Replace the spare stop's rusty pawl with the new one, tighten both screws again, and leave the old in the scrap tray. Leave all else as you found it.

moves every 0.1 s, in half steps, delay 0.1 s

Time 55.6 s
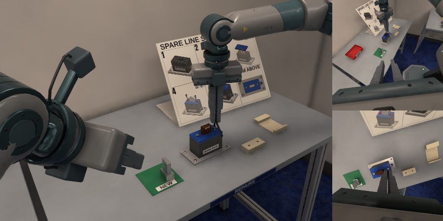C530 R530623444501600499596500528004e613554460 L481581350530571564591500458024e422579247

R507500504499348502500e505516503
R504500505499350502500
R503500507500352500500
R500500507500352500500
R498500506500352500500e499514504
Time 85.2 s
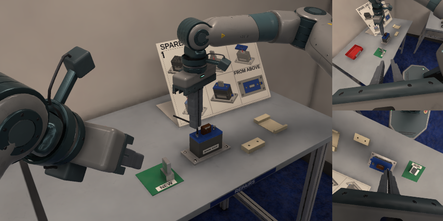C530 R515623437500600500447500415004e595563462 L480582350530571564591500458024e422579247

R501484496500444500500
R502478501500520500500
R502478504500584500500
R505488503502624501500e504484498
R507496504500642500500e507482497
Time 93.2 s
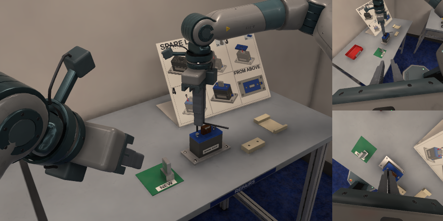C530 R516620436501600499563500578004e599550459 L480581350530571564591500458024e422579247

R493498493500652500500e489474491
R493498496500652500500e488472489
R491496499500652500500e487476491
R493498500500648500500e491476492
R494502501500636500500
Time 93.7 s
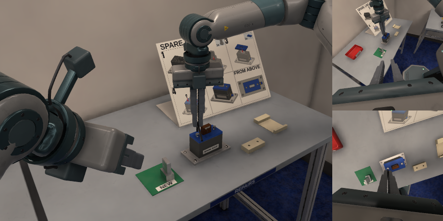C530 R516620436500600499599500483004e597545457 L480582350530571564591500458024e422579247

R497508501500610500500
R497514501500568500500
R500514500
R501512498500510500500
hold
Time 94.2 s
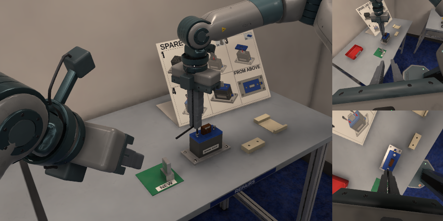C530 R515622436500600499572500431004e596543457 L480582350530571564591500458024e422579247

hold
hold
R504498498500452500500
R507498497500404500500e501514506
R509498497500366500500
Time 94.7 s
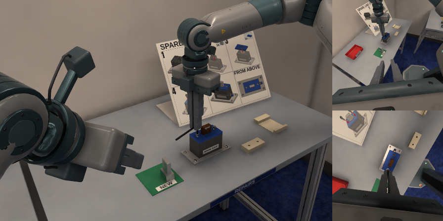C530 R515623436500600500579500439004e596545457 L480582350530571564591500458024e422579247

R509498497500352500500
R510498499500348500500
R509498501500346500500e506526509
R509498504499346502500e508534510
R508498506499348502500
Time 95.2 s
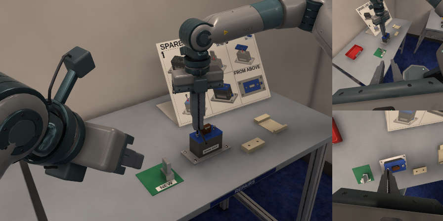C530 R516623436501600499593500536004e598550459 L480582350530571564591500458024e422579247

R507498507499348502500
R504498508502350501500
R503498509502352501500e501520506
R502498508502354501500e499516504
R499498509499354502500
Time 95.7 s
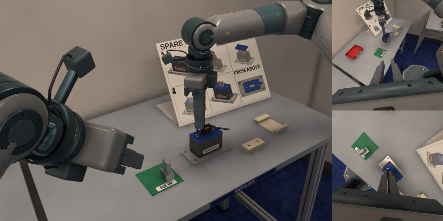C530 R517623437501600500515500599004e599555460 L480581350530571564591500458024e422579247

R497498508499354502500
R497498508499354502500e495518504
R496498507502352501500e493514503
R494498506502350501500e489514502
R493498503502348501500e489516502
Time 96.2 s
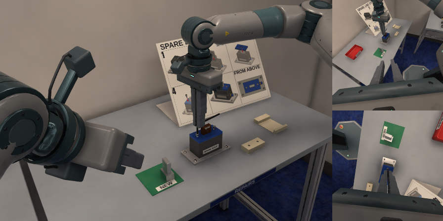C530 R516622437501600500423501564004e598559461 L480582350530571564591500458024e422579247

R492498502500346500500
R491498499500346500500
R492496497500346500500e484514502
R493496496502346501500e487512501
R494496494501346503500e486512500
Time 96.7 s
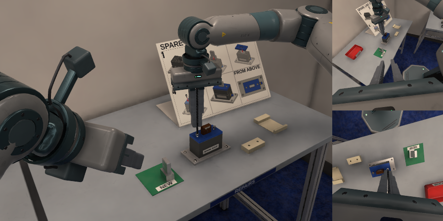C530 R515622437501600500407501463004e596562462 L480582350530571564591500458024e422579247

R496496492502346501500e487514501
R496496492500348500500e487514501
R497492493500382500500e488506499
R499482497500444500500
R502476501502520501500
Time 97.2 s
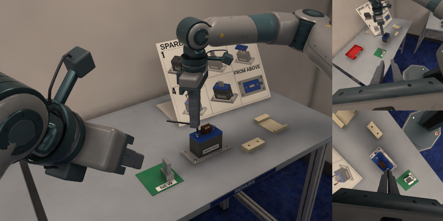C530 R515622437500600500480500402004e595564462 L480582350530571564591500458024e422579247

R502482504502584501500
R506490506500624500500e504486498
R506496506500644500500e506488499
R508498506500650500500e508484498
R511498502500652500500e508484498
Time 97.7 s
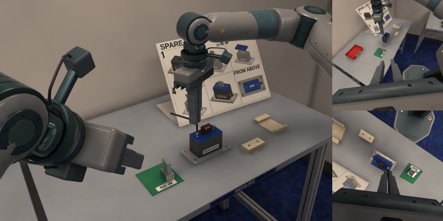C530 R515619437500600501425500433004e596561461 L480582350530571564591500458024e422579247

R512498501500652500500e507484497
R511498498500652500500e508488498
R511500498500652500500e507486497
R509498497499652502500e509484497
R511498495500654500500e505482496
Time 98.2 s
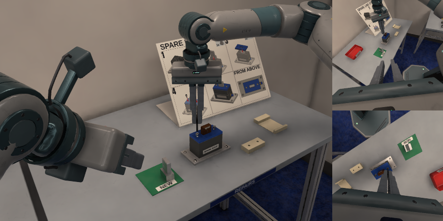C530 R516620437501600500405501533004e598557461 L480582350530571564591500458024e422579247

R508498491502654501500e507484497
R507498490500652500500e501482496
R505498489500652500500e501482496
R504498491500652500500e501482496
R501498491500652500500e496482495
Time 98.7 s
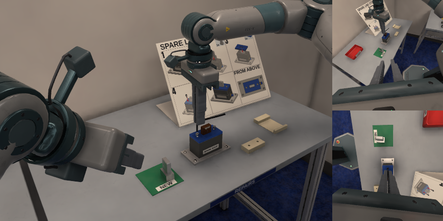C530 R516620437501600499483501599004e599553460 L480582350530571564591500458024e422579247

R499498490500652500500e494480494
R497496491500652500500e494478494
R497498491500652500500e488478492
R494498494501652498500e488476492
R493498496501652498500e487476491
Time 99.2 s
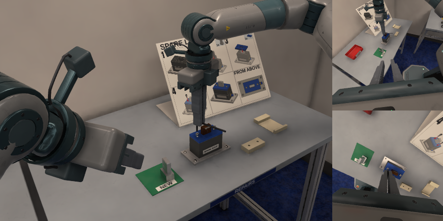C530 R516620436500600499578501563004e598549459 L480581350530571564591500458024e422579247

R492498497500652500500e487476491
R492496497502654501500e489476491
R494500498502648501500e488480492
R494502501500636500500
R497508501500608500500
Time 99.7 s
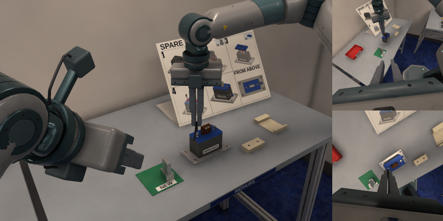C530 R515620436499600500593500463004e597544457 L480582350530571564591500458024e422579247

R497514501500568500500
R501514498
R501510498
hold
hold
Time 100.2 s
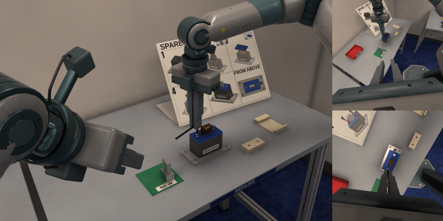C530 R515622436500600500572500431004e596544457 L481581350530571564591500458024e422579247

hold
hold
R504498498500454500500e499504502
R505498496500406500500
R508498496500366500500
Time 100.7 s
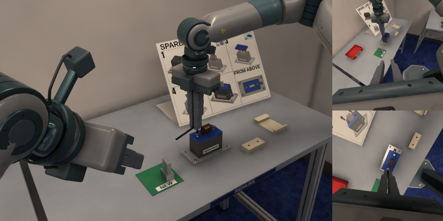C530 R515622436500600500579500439004e596545457 L480582350530571564591500458024e422579247

R508498498499352502500e506524509
R510498499499348502500
R511498502499346502500
R509498504501346503500
R508498506500346500500
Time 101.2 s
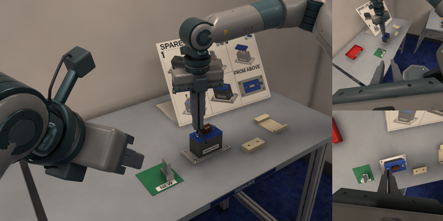C530 R516622436500600499593500536004e598550459 L481582350530571564591500458024e422579247

R507498507502348501500
R504498508502350501500
R503498509501352503500
R502498508500354500500e499518504
R499498509500354500500
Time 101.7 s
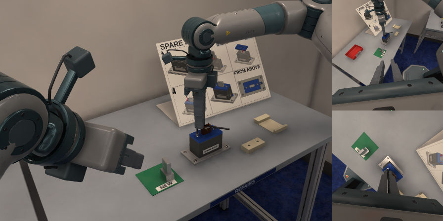C530 R517622436501600499515500599004e599556461 L480582350530571564591500458024e422579247

R497498508500354500500
R496498507500354500500
R494498506499352502500e493516503
R492498504501350503500e493514503
R493498503501348503500e492512502
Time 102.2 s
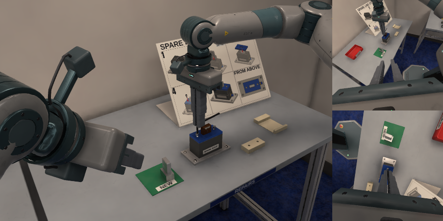C530 R516622437501600500417501555004e598559461 L480582350530571564591500458024e422579247

R493498500501346503500
R492498497500346500500
R492498497500346500500
R493498496500346500500e483514501
R494498494500348500500e487512501
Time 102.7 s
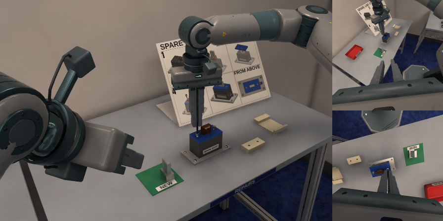C530 R515622437500600500412500453004e596562462 L480582350530571564591500458024e422579247

R496498492500348500500e486510500
R497498491500348500500e487512501
R498492492500382500500
R501482496500444500500
R502476501502520501500
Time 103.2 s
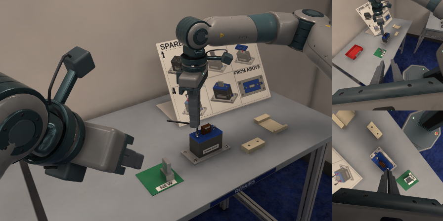C530 R515622436500600500482500402004e594564462 L480582350530571564591500458024e422579247

R502480504502584501500
R504490505500624500500e504484498
R506496506500644500500e507482497
R508498506499650502500e509482497
R511498502499652502500e511486498
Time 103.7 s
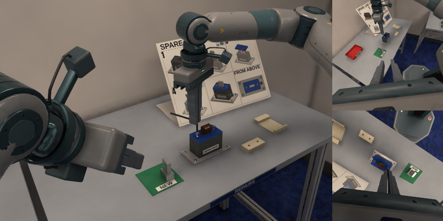C530 R515619437500600501425501434004e596560461 L480582350530571564591500458024e422579247

R512498501500652500500e508488498
R512498501500652500500e508486498
R511500498500652500500e507486497
R509498497500652500500e507484497
R511498495500652500500e507486497
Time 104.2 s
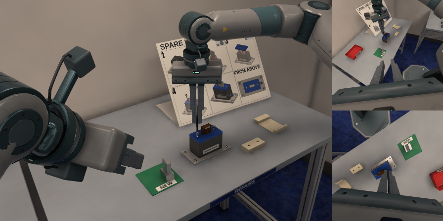C530 R516619437501600500406500533004e598557461 L480582350530571564591500458024e422579247

R509496494500652500500e505482496
R507496490502652501500
R505498489500652500500
R503498488500652500500
R502498489500652500500e496482495
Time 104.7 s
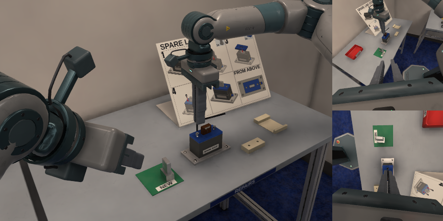C530 R516619437501600500483500598004e599554460 L480582350530571564591500458024e422579247

R499498490500652500500e493476493
R498498492500652500500e491474492
R496498492500652500500
R494498494500652500500
R493498496500654500500e485474490
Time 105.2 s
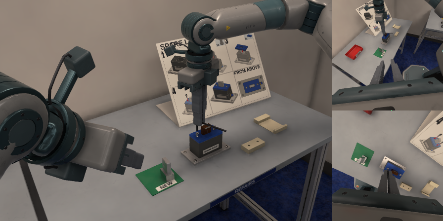C530 R516619436500600499578501563004e598549459 L480582350530571564591500458024e422579247

R492498497500654500500
R492498497501652498500
R494498498500646500500
R493502500500636500500e485478490
R496506502500610500500
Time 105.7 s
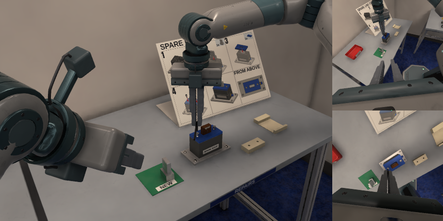C530 R515619436500600499593500464004e597545457 L480582350530571564591500458024e422579247

R497514501500570500500
R500514500
hold
hold
R501502498
